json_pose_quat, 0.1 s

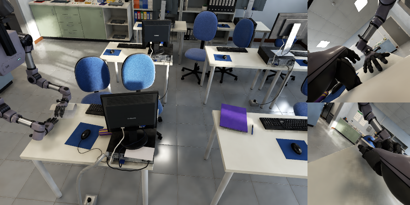R 304 -159 716, -9 39 -92, -20 89 40, 28, tips 56 104 74, 30 143 97, 5 150 106, -20 144 98, -44 122 86. L 346 -54 796, 16 -73 -66, -15 65 -75, 83, tips 15 2 125, 25 -96 126, 5 -96 125, -15 -96 122, -38 -94 107. Base. Camera 1368 -1110 1979, -13 76 -64, 98 18 2
{"right": {"position": [0.304, -0.159, 0.716], "rotation": [0.023, 0.108, -0.973, -0.205], "gripper": 0.028, "thumb": [0.056, 0.104, 0.074], "index": [0.030, 0.143, 0.097], "middle": [0.005, 0.150, 0.106], "ring": [-0.020, 0.144, 0.098], "little": [-0.044, 0.122, 0.086]}, "left": {"position": [0.346, -0.054, 0.796], "rotation": [0.042, -0.101, 0.907, -0.407], "gripper": 0.083, "thumb": [0.015, 0.002, 0.125], "index": [0.025, -0.096, 0.126], "middle": [0.005, -0.096, 0.125], "ring": [-0.015, -0.096, 0.122], "little": [-0.038, -0.094, 0.107]}, "base": [0.000, 0.000, 0.000]}

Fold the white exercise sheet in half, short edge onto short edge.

{"right": {"position": [0.293, -0.137, 0.713], "rotation": [0.024, 0.108, -0.972, -0.207], "thumb": [0.056, 0.104, 0.075], "middle": [0.005, 0.153, 0.102], "little": [-0.044, 0.121, 0.086]}, "left": {"position": [0.348, -0.056, 0.797], "rotation": [0.042, -0.101, 0.906, -0.410], "thumb": [0.015, 0.001, 0.125], "little": [-0.038, -0.095, 0.107]}}
